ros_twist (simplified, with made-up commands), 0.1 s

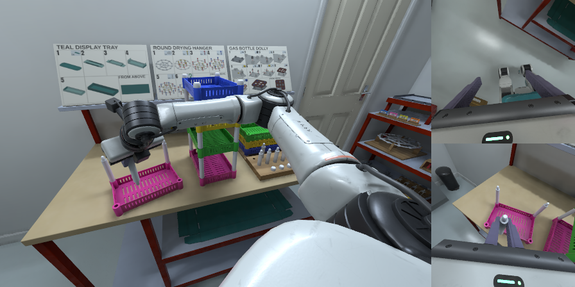R 594 -211 233, 70 -4 -71, -7 -100 0, 18. L 281 117 232, 0 0 -100, 0 -100 0, 128. Base. Head -51 30. Camera 127 -70 529, 55 -67 -50, -77 -63 0

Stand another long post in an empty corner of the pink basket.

right_twist: {linear: {x: 0.140, y: 0.169, z: -0.084}, angular: {x: 0.03, y: 0.01, z: 0.14}}
right_gripper: {position: 0.000}
left_twist: {linear: {x: 0.000, y: 0.000, z: 0.000}, angular: {x: 0.00, y: 0.00, z: 0.00}}
left_gripper: {position: 0.128}
cmd_vel: {linear: {x: 0.000, y: 0.000}, angular: {z: 0.00}}
head: {pan: 0.00, tilt: 0.00}
